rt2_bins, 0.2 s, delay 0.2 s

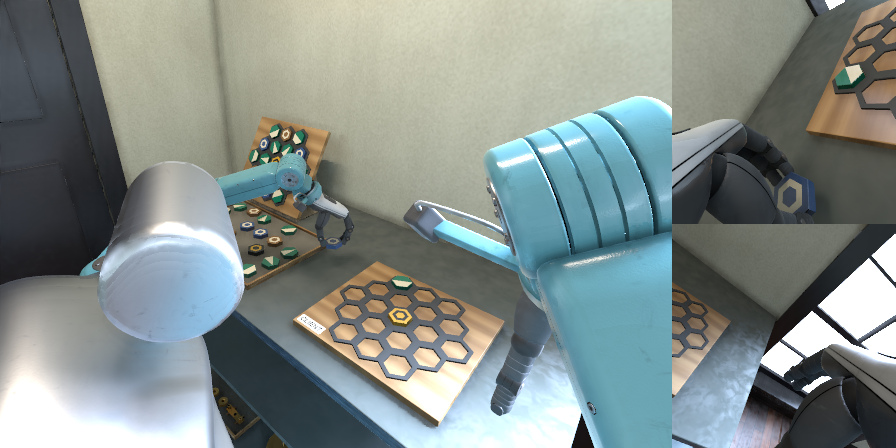R 482 -297 295, 0 0 -100, 100 0 0, 96, tips 15 -12 123, 21 106 124, 4 106 125. L 665 300 74, 0 0 -100, -96 27 0, 39, tips 15 -20 124, 22 -74 125, 4 -74 125. Base. Camera 199 -374 550, 51 73 -46, 83 -56 3

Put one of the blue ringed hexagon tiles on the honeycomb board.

0 128 128 128 128 128 128 0 128 128 128 128 128 128 128 128 128 130 93 128 128 128 128 190 128 128 128 128 128 128 128 128 128 128 128 128
